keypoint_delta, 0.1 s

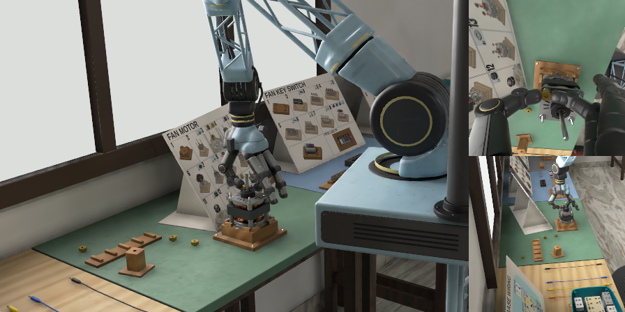R -1 606 1726, 0 100 -1, 80 0 -60, 14, tips 0 -21 157, 30 95 176, 0 16 160, -30 105 172. Base. Camera 1524, -2 29 96, 100 6 0

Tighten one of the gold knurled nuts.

R500500500504500497497500503i500500500m500500500r500501499 B500500500
